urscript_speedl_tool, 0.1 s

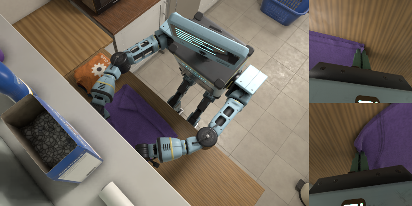R -292 1218 376, -4 100 -4, 76 6 65, 4. L -39 1220 173, 0 100 -1, -76 0 -65, 3. Base. Camera 2134, 2 92 39, 100 -2 0

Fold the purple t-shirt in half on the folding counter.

speedl(in_tool([0.006, 0.018, -0.081, 0.08, 0.01, 0.00]), a=5) # right
rq_move(251) # right
speedl(in_tool([0.000, -0.012, -0.050, -0.18, 0.06, 0.00]), a=5) # left
rq_move(255) # left
set_base([0.000, 0.000, 0.00])
